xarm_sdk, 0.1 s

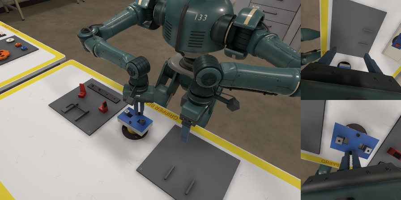R 401 -5 881, 1 0 -100, 55 -84 0, 9. L 429 225 982, 1 0 -100, 100 0 1, 85. Base. Camera 825 345 1459, -60 -42 -68, -59 80 3
right.set_servo_cartesian([401.2, -4.8, 881.1, 180.0, -0.4, 33.1])
right.set_gripper_position(71)
left.set_servo_cartesian([429.2, 225.3, 982.2, 179.6, -0.1, 90.2])
left.set_gripper_position(658)
base.move(0.0, 0.0, 0.0)

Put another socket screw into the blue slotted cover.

right.set_servo_cartesian([401.2, -4.9, 880.1, 180.2, -0.4, 30.5])
right.set_gripper_position(57)
left.set_servo_cartesian([429.4, 225.5, 982.1, 179.6, -0.1, 90.2])
